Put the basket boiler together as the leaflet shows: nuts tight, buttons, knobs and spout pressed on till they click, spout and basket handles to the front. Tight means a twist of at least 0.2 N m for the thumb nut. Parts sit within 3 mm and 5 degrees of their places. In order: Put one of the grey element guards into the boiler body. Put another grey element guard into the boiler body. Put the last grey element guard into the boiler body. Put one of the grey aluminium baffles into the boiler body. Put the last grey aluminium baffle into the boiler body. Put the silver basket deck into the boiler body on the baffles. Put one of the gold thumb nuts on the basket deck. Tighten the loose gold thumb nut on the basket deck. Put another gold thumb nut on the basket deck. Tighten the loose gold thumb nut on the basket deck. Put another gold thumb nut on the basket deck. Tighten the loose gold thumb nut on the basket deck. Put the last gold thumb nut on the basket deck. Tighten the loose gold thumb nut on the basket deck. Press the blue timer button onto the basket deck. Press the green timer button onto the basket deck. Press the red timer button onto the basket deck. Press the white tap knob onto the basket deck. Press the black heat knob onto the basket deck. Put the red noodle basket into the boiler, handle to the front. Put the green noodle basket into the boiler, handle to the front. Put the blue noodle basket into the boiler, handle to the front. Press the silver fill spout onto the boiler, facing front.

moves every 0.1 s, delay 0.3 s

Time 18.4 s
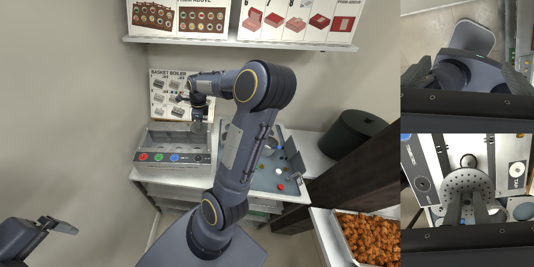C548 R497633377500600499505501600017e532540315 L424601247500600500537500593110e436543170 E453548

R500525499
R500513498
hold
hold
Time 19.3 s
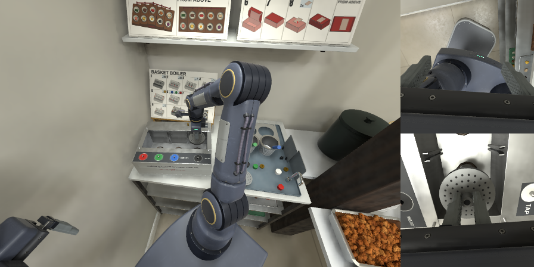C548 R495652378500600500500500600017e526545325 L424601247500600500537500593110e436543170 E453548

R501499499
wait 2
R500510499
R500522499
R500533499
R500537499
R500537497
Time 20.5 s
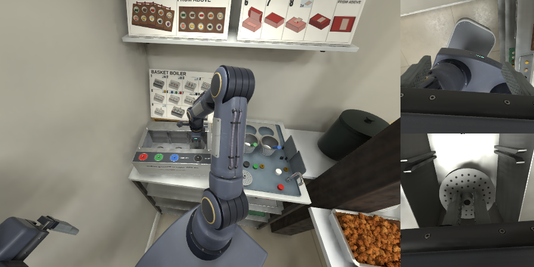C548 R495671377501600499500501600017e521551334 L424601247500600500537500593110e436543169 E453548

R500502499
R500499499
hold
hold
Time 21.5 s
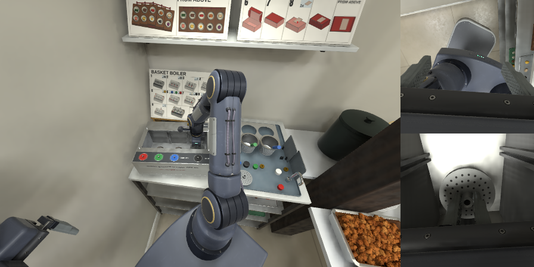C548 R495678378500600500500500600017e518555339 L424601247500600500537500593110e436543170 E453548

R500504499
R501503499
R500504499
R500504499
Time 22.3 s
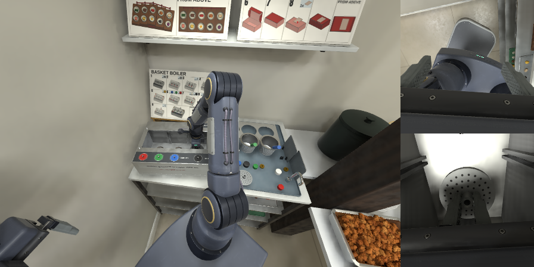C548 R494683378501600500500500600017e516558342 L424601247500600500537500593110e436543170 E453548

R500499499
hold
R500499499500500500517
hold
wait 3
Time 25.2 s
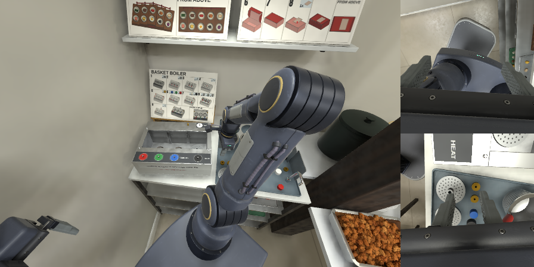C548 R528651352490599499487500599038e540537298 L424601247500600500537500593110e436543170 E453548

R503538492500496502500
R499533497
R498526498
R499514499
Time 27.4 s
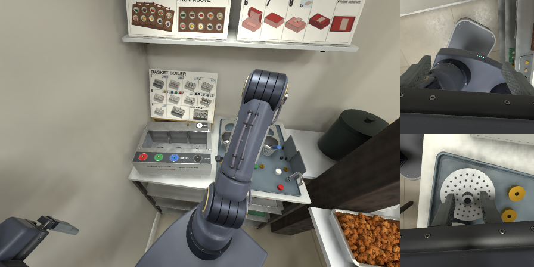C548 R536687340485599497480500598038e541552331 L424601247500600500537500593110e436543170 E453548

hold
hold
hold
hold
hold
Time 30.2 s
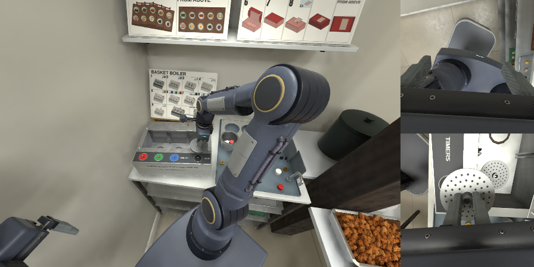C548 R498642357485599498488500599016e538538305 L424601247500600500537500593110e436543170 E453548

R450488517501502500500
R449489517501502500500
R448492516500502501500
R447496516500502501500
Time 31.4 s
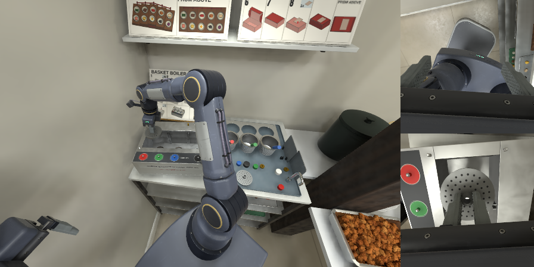C548 R436643378485599500499500600016e502554335 L424601247500600500537500593110e436543169 E453548

hold
hold
hold
R501510499
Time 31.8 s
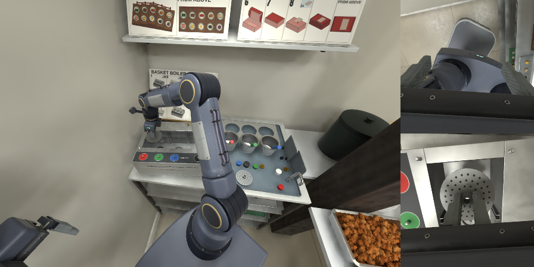C548 R435651378484599500500500600016e500556337 L424601247500600500537500593110e436544169 E453548

R501522499
R502534500
R502539500
R502538500
R502534499
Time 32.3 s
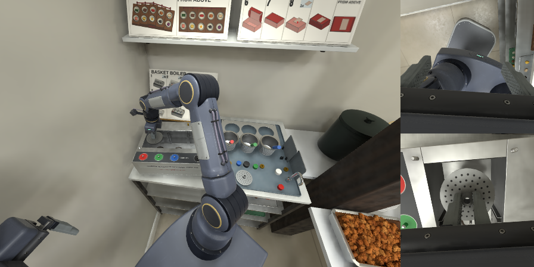C548 R435654378484599500500500600016e499558338 L424601247500600500537500593110e436544170 E453548

R502528499
R501521499
R500511498
R500503499
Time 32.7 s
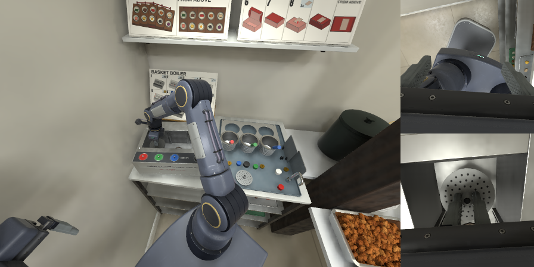C548 R436672379484599500500500600016e495565343 L424601247500600500537500593110e436544169 E453548

hold
hold
hold
R500499498
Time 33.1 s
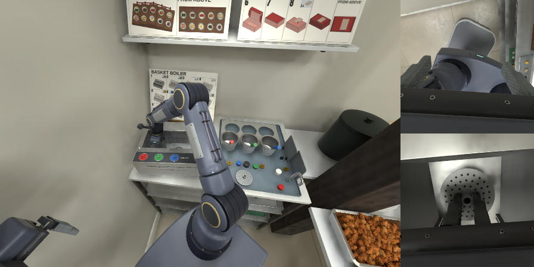C548 R436678379484599500500500600016e493568345 L424601247500600500537500593110e436544169 E453548

R500501498
R500503499
R500504499
R500504499
R501504499
R502504500
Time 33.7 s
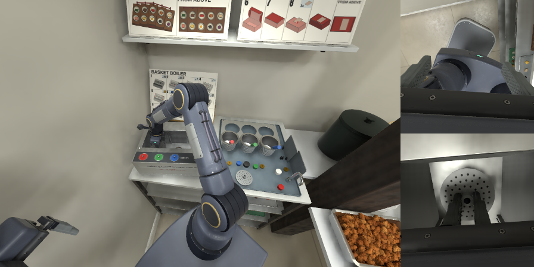C548 R436679378484599500500500600016e493568345 L424601247500600500537500593110e436544169 E453548

R501505500
R501505500
R501504500
R501504500
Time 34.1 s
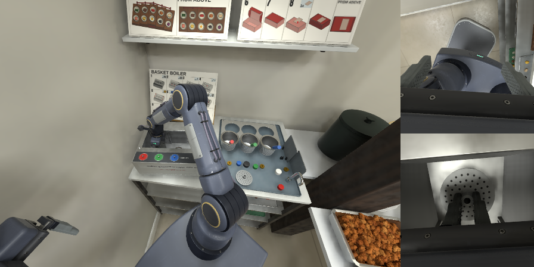C548 R436680378484599500500500600016e492569346 L424601247500600500537500593110e436544169 E453548

R501503500
hold
hold
R501500499500500500518
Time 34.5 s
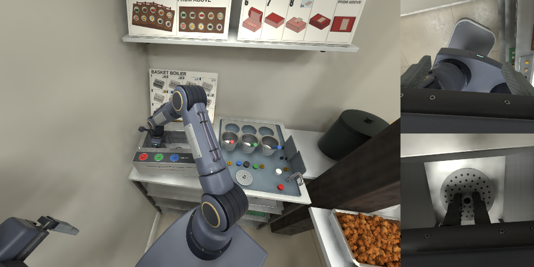C548 R436683378484599500500500600016e492571346 L424601247500600500537500593110e436543169 E453548

hold
hold
hold
hold
hold
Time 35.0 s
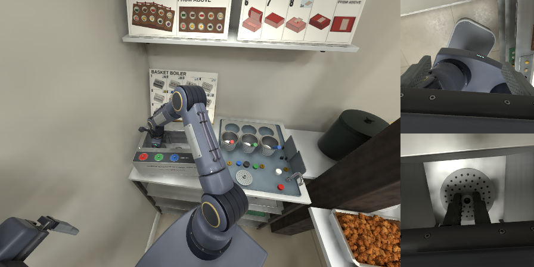C548 R436683378484599500500500600022e492571347 L424601247500600500537500593110e436544169 E453548

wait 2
R500485499
R500470499
R500461499
R500461498
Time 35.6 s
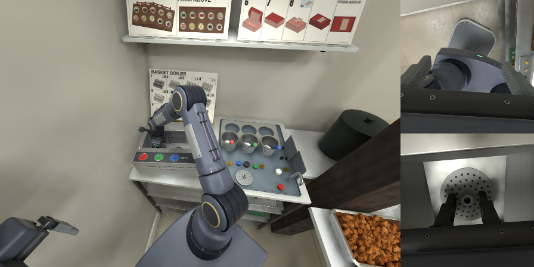C548 R436683378484599500500500600034e492571347 L424601247500600500537500593110e436543169 E453548

R504458497500500499500
R511457495500500499504
R524460491
R537467487500500499500
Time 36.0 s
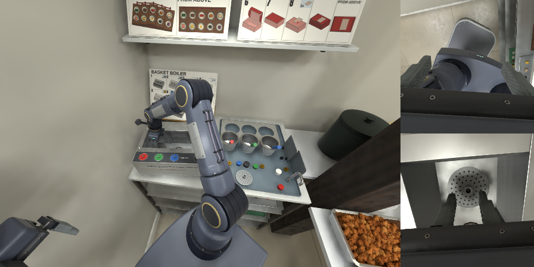C548 R436667378484599500500500600034e496563342 L424601247500600500537500593110e436544169 E453548

R545477485
R550484484
R551491484499500499500
R551495483
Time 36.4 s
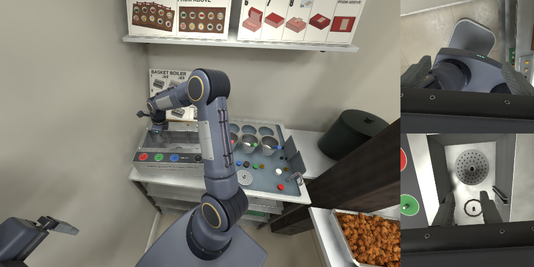C548 R447652374485599500500499600038e506553335 L424601247500600500537500593110e436544169 E453548

R552499482500500499500
R553501482500500499500
R553500482
R552500481499500499500
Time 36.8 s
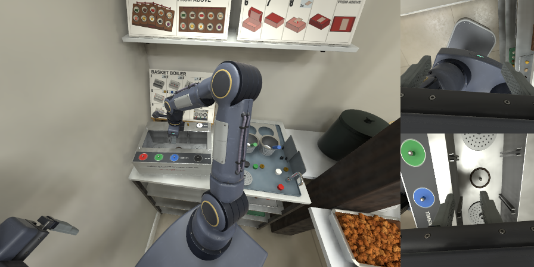C548 R466649369486599500500500600038e521545326 L424601247500600500537500593110e436543170 E453548

R552501481
R550502482500500499500
R551501482500500498500
R552499482
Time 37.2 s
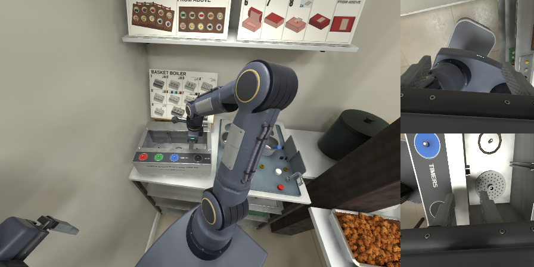C548 R491649361487599500500500600038e533540315 L424601247500600500537500593110e436543170 E453548

R552499481
R552500480
R551501481500500499500
R550501483
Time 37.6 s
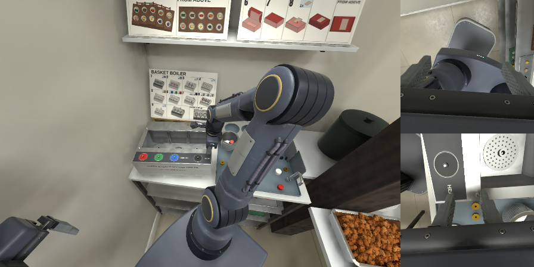C548 R512650354488599500500500600038e539538303 L424601247500600500537500593110e436543170 E453548

R550502483500500498500
R551503482
R551508483
R549513484499500499500
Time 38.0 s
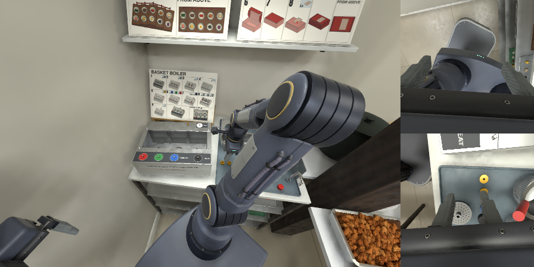C548 R534650347488599500500500600038e541536293 L424601247500600500537500593110e436543170 E453548

R540524486
R532534487500500498500
R518540492
R508542495
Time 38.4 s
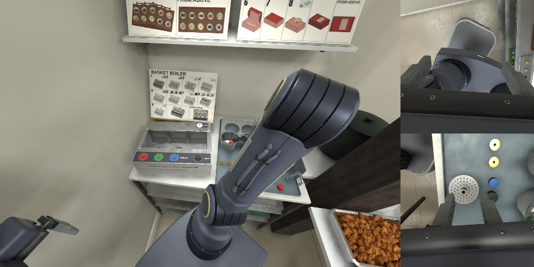C548 R552653341489599500500500600038e540536293 L424601247500600500537500593110e436543170 E453548

R502537497
R500527498
R499515499
hold
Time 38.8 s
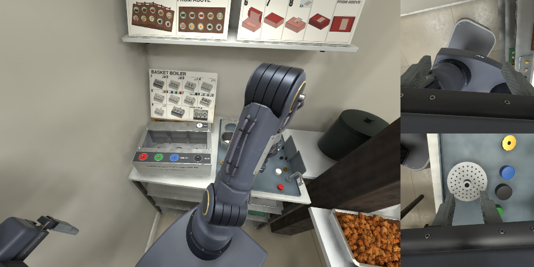C548 R561671337491600500500500600038e538542315 L424601247500600500537500593110e436543170 E453548

hold
hold
R499512500
R498524501500500499500e514516518
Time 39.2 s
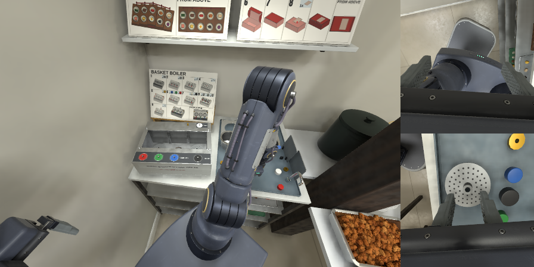C548 R561677337491600500500500600038e539547324 L424601247500600500537500593110e436543170 E453548

R498526501e519517516
R499520500e518513509
R499511499e512508505
Re504502501
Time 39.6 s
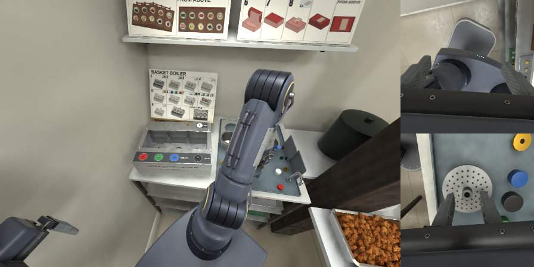C548 R561682338492600500500500600038e542550328 L424601247500600500537500593110e436543170 E453548

hold
R500500500500500500462
hold
R500499499
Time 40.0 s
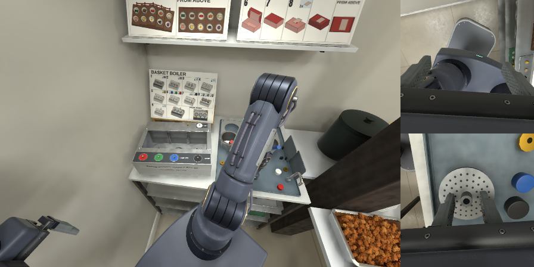C548 R560688338492600500500500600038e547554331 L424601247500600500537500593110e435543170 E453548

hold
hold
hold
hold
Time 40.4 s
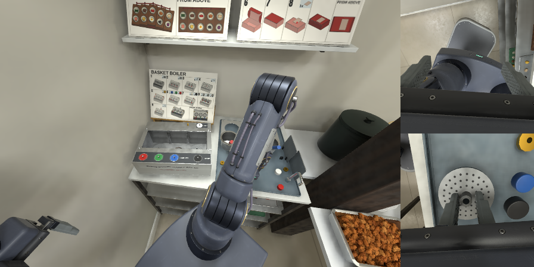C548 R560688338492600500500500600018e547554331 L424601247500600500537500593110e436543170 E453548

hold
R501485500e494489487
R502470501e487478475
R500457503
R496451505
R486451508
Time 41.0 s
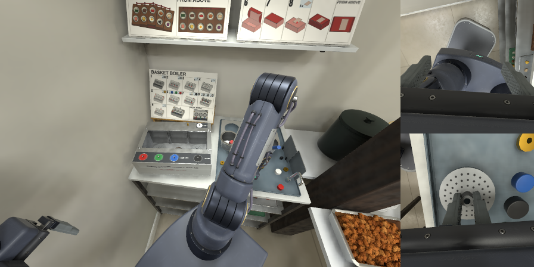C548 R560688338492600500500500600017e546552329 L424601247500600500537500593110e435544170 E453548

R476455511
R466462514
R460469517
R456476519
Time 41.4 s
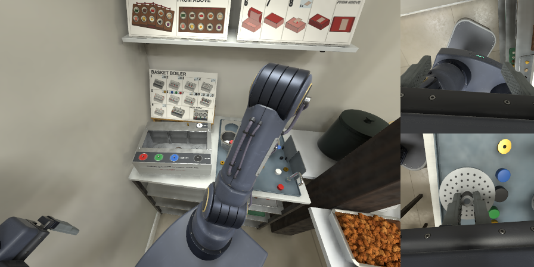C548 R558667340492600500500500600017e539540311 L424601247500600500537500593110e436543170 E453548

R456480519
R455482519
R453483520
R451486520
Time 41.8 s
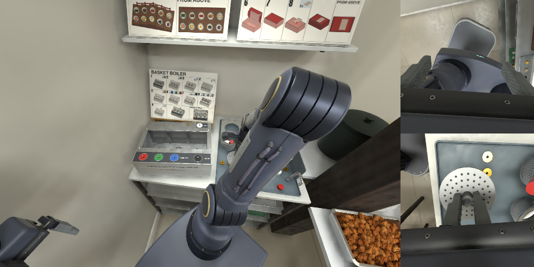C548 R542653347492600500500500600017e540536296 L424601247500600500537500593110e436543170 E453548

R451488519
R452486519
R453484519
R456484519
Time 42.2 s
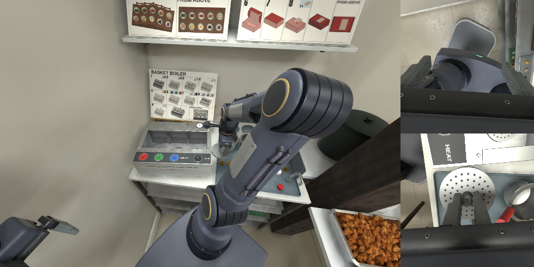C548 R525647354492600500500500600017e540537297 L424601247500600500537500593110e436543170 E453548

R456484519
R453483519
R452484518
R452487518
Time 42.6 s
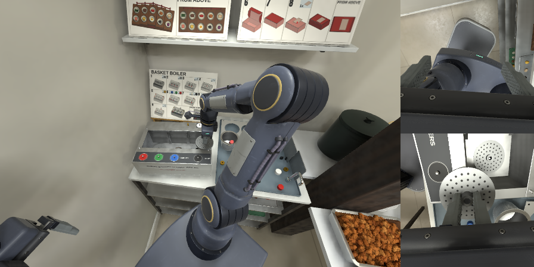C548 R503640363492600500500500600017e538538305 L424601247500600500537500593110e436543170 E453548

R452492518
R453504518
R458517517
R474529511e480516527
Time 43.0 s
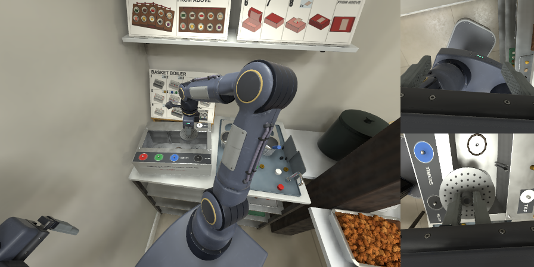C548 R485635369492600500500500600017e531541316 L424601247500600500537500593110e436543170 E453548

R488536506e487514522
R499535501
R502527499
R502514499
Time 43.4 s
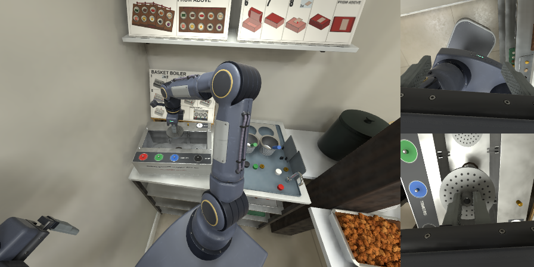C548 R466640377492600499500501600017e521547328 L424601247500600500537500593110e436543169 E453548

R501504499
hold
hold
hold
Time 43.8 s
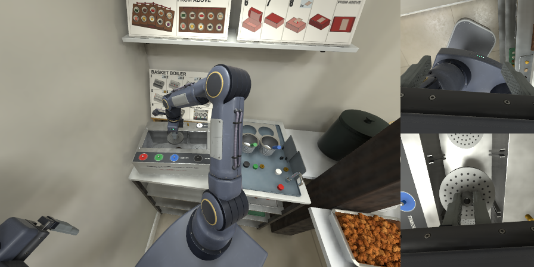C548 R465652377492600500500500600017e518550333 L424601247500600500537500593110e436543169 E453548

R501510499
R501521500
R501531500
R501536500
R501537500
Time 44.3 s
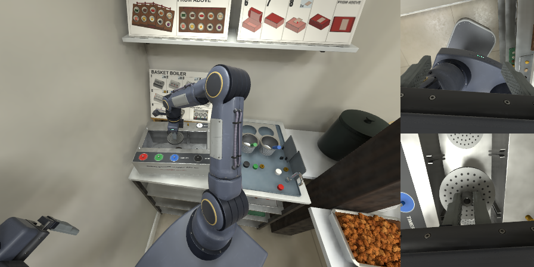C548 R465654378492600500500500600017e517551334 L424601247500600500537500593110e436543170 E453548

R501536500
R500529499
R500521498
R500510498
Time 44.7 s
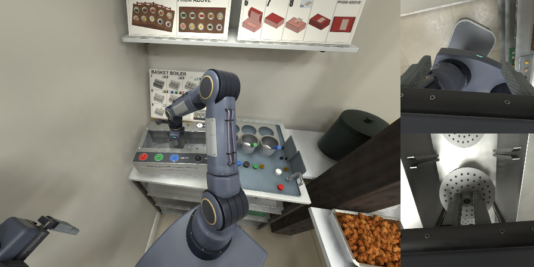C548 R465669378492600500500500600017e513557340 L424601247500600500537500593110e436543169 E453548

hold
hold
hold
hold
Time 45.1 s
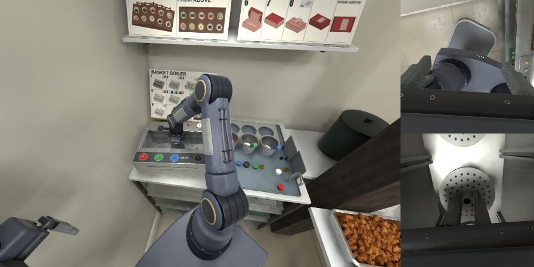C548 R465678378492600500500500600017e510561344 L424601247500600500537500593110e436543169 E453548

hold
R501500500
R501501500
R501503500
R501504500
R501505499
R500504499
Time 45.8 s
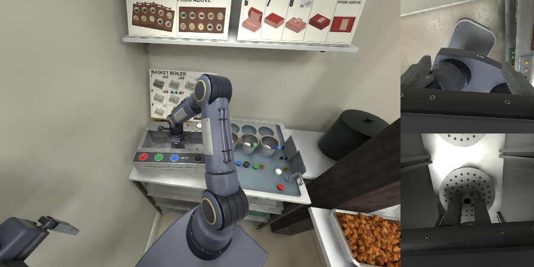C548 R465679378492600500500500600017e510562345 L424601247500600500537500593110e436543169 E453548

R500504498
R501503499
R501504499
R501504499
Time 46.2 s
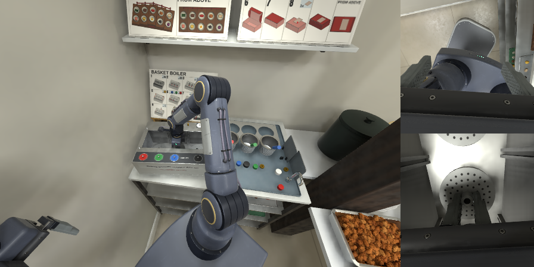C548 R465681378492600500500500600017e509563346 L424601247500600500537500593110e436543169 E453548

R501504499
R501503499
hold
hold
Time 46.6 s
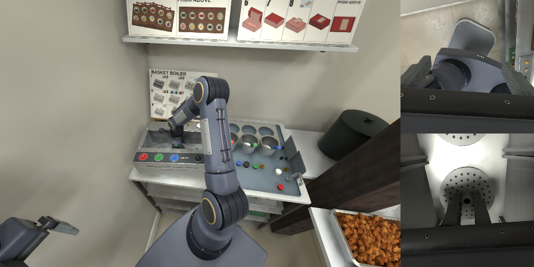C548 R465683378492600500500500600017e508564346 L424601247500600500537500593110e436543169 E453548

R501499500500500500517
hold
hold
hold
hold
